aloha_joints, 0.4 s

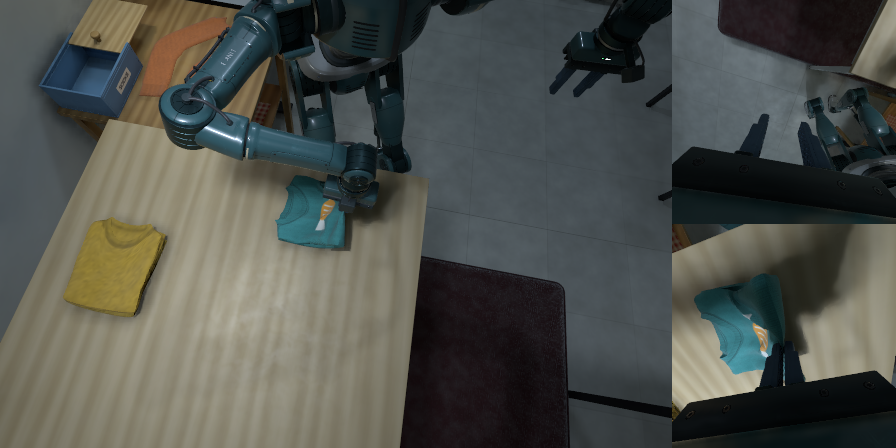R joints 101 48 -109 114 -88 81 -83, 408 -206 107, -3 -6 -100, 55 83 -7, 5. L joints 114 67 -89 113 -72 107 20, 381 308 285, 0 0 -100, -46 -89 0, 42. Torso joints 339. Base. Camera 688 -368 884, -30 15 -94, 36 93 4
[1.983, 1.175, -1.555, 1.968, -1.265, 1.866, 0.357, 0.38, 1.761, 0.841, -1.901, 1.982, -1.527, 1.419, -1.447, 0.04, 0.339, 0.000, 0.000, 0.000]

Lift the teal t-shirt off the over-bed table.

[1.958, 1.183, -1.548, 1.979, -1.280, 1.854, 0.358, 0.38, 1.743, 0.838, -1.903, 1.978, -1.544, 1.409, -1.444, 0.00, 0.349, 0.000, 0.000, 0.000]
